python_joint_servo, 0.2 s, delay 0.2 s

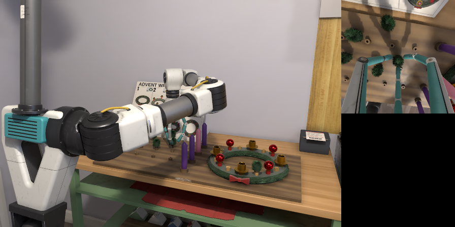R joints 110 35 -97 73 -81 92 -32, 660 -153 901, 0 0 -100, -35 -94 0, 38, tips 0 -25 200, 22 13 200, -22 13 200. Torso joints 233. Base. Camera -540 -656 1371, 89 38 -25, 39 -92 -1
arm.servo_j([1.912, 0.603, -1.695, 1.266, -1.420, 1.599, -0.559])
arm.gripper.move(0.038)
arm.move_thumb(0.000, -0.025, 0.200)
arm.move_index(0.022, 0.013, 0.200)
arm.move_middle(-0.022, 0.013, 0.200)
torso.move(0.233)
base.move(0.000, 0.000, 0.000)

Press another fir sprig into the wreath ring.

arm.gripper.move(0.018)
arm.move_thumb(0.000, -0.005, 0.193)
arm.move_index(-0.004, -0.003, 0.190)
arm.move_middle(0.004, -0.003, 0.190)
